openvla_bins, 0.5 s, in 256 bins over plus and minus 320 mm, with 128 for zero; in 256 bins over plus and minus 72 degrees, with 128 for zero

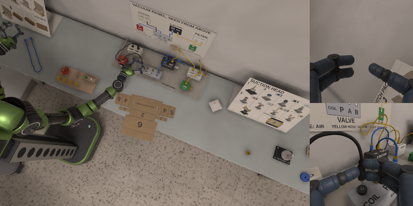R -80 -274 1453, 89 -45 9, 46 85 -27, 5, tips 0 -11 127, 12 11 130, -12 11 130. L -839 -471 1251, 47 -82 -34, 44 -11 89, 23, tips 0 20 130, 12 -20 131, -12 -19 131. Base. Camera 1438, 0 -23 -97

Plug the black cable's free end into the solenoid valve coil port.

128 128 129 128 128 128 0 128 128 128 128 128 128 128 128 128 128 128 128 128 128 128 46 128 128 128 128 128 128 128 128 128 128 128 128
